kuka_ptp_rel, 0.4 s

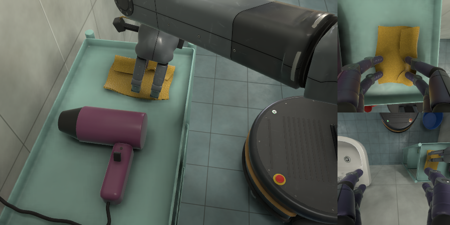R joints 112 30 -93 85 109 -100 -34, 679 -91 1123, 0 0 -100, 0 100 0, 151, tips 22 -87 176, 22 87 176, -22 87 176, -22 -87 176. L joints 89 56 -100 92 -96 68 -54, 659 218 830, 20 -6 -98, -4 -100 5, 53, tips 22 36 176, 22 -36 176, -22 -38 175, -22 40 175. Torso joints 576. Camera 538 698 1356, 9 -58 -81, -99 -15 -1

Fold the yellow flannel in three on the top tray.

L: PTP_REL {A1 0.08, A2 -0.40, A3 0.12, A4 -0.17, A5 0.02, A6 0.30, A7 0.81}
L: GRIP(64.6)
L: SET_thumb({thumb_x 0.0, thumb_y 3.2, thumb_z 0.0})
L: SET_index({index_x 0.0, index_y -3.8, index_z 0.1})
L: SET_middle({middle_x 0.0, middle_y -5.5, middle_z 0.1})
L: SET_ring({ring_x 0.0, ring_y 3.8, ring_z 0.2})
